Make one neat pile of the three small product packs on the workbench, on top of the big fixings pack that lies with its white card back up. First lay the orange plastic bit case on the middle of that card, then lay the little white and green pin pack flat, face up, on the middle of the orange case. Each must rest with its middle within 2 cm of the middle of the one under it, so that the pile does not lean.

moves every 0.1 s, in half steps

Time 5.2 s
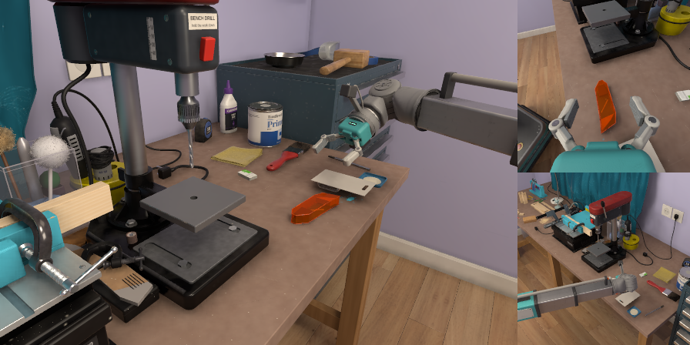C524 R536568415431550448440500580070e582543418

R500550500e501544499
R500550500e501544499
R501552499e501544499
R500548500e501544499
R500540500e503544500
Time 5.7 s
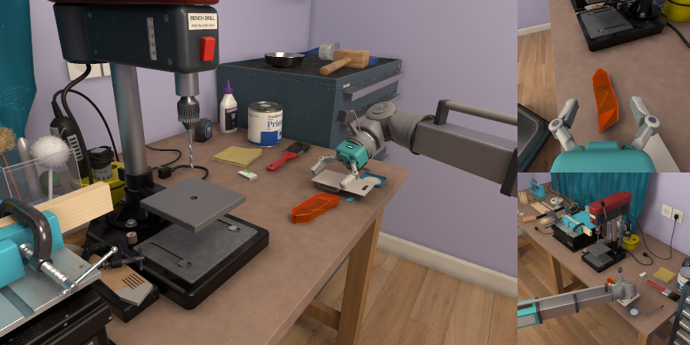C524 R536580415431550448440500580070e582556418

R500528500e503534500
R500516500e503518500
hold
hold
R499500499
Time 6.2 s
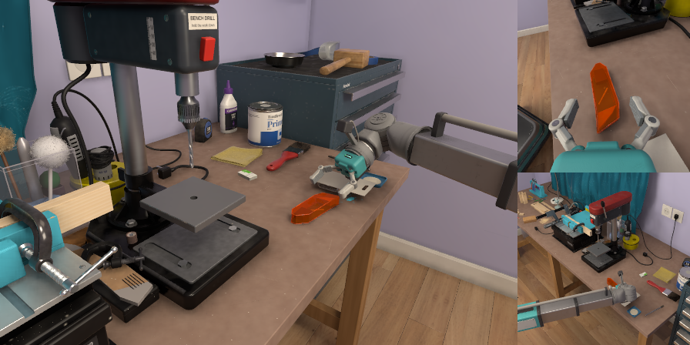C524 R536584415430548447440500580070e583561419

R490506493503500497500
R481512485505502493500
R477520481509502489500
R477526481512500486500
R481526485510500485500
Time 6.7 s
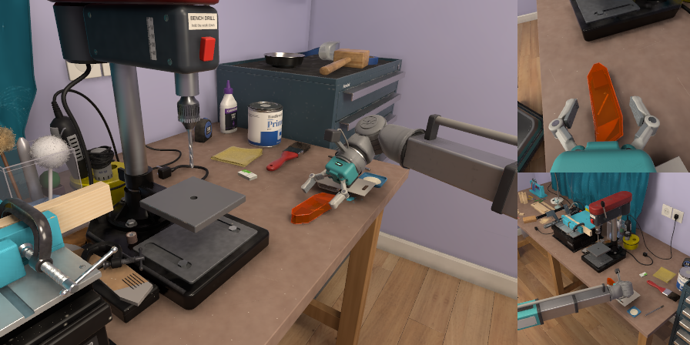C524 R532588411434556451440499580070e577560414

R489520491508500488500
R493512495506500492500
R497508497504500496500
R499504499
hold
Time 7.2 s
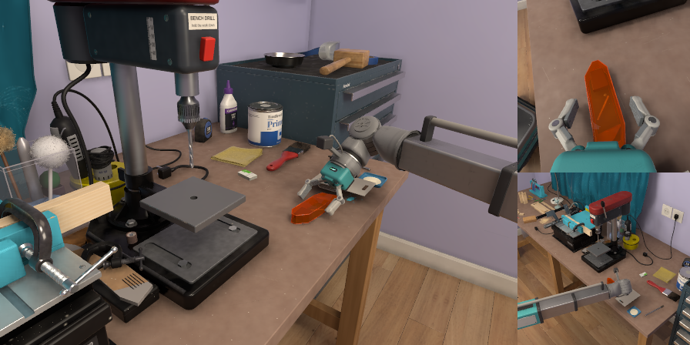C524 R530591410438563454440500580070e574560411

hold
R500500500500500500460
R500500500500500500460
R500500500500500500460
R500500500500500500460
R500500500500500500460
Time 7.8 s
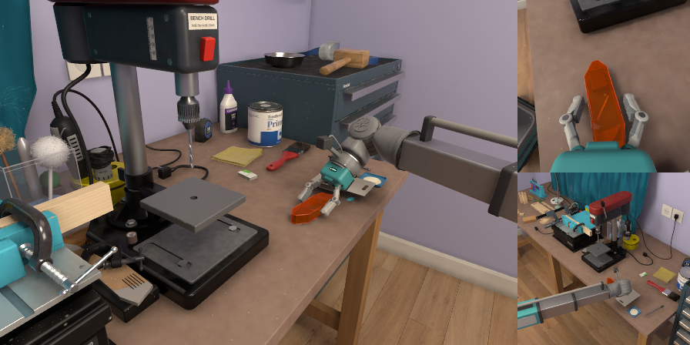C524 R530591410438563454440500580051e574560411

R500500500500500500460
R500500500500500500460
R500500500500500500490
R500500500500500500490
R500500500500500500490
hold
